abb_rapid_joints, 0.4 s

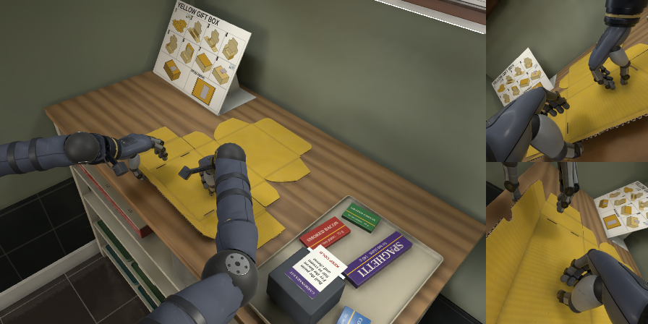R joints 78 15 -77 48 89 -53 -24, 720 -54 898, 3 2 -100, 64 77 4, 13, tips 15 33 124, 21 61 125, 4 61 125, -12 61 122, -28 63 109. L joints 71 35 -73 95 34 -57 52, 671 94 956, 31 -8 -95, -91 24 -32, 63, tips 15 -8 125, 21 -86 126, 4 -86 125, -12 -87 122, -28 -89 109. Torso joints 655. Base. Camera 76 -450 1653, 68 31 -66, 44 -90 3
T_ROB_R: MoveAbsJ [78.2,15.2,-76.6,47.7,89.3,-53.3,-23.8], vmax, fine, tool0;
T_ROB_R: g_MoveTo 12.9;
T_ROB_R: Set_thumb [14.7,32.8,124.5];
T_ROB_R: Set_index [20.6,60.7,125.4];
T_ROB_R: Set_middle [4.2,60.9,125.1];
T_ROB_R: Set_ring [-12.3,61.4,121.6];
T_ROB_R: Set_little [-27.9,63.3,109.4];
T_ROB_L: MoveAbsJ [71.4,35.0,-73.1,95.1,34.4,-57.4,52.1], vmax, fine, tool0;
T_ROB_L: g_MoveTo 63.3;
T_ROB_L: Set_thumb [15.4,-7.7,124.5];
T_ROB_L: Set_index [20.9,-86.2,125.6];
T_ROB_L: Set_middle [4.2,-85.9,125.4];
T_ROB_L: Set_ring [-12.3,-86.8,121.5];
T_ROB_L: Set_little [-28.0,-89.0,109.0];
Set_torso [655.1];
Set_base [0.0,0.0,0.0];

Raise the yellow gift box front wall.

T_ROB_R: MoveAbsJ [76.6,14.3,-76.5,45.5,89.8,-52.2,-25.9], vmax, fine, tool0;
T_ROB_R: g_MoveTo 12.6;
T_ROB_R: Set_thumb [16.8,33.3,125.1];
T_ROB_R: Set_index [20.7,60.6,125.7];
T_ROB_R: Set_middle [4.2,61.0,125.1];
T_ROB_R: Set_ring [-12.3,62.2,121.7];
T_ROB_R: Set_little [-27.7,64.0,109.4];
T_ROB_L: MoveAbsJ [72.1,33.9,-73.1,93.1,35.7,-57.2,50.9], vmax, fine, tool0;
T_ROB_L: g_MoveTo 60.1;
T_ROB_L: Set_thumb [15.9,-10.8,124.6];
T_ROB_L: Set_index [20.8,-86.3,125.6];
T_ROB_L: Set_middle [4.2,-85.5,125.5];
T_ROB_L: Set_ring [-12.3,-86.7,121.5];
Set_torso [654.3];
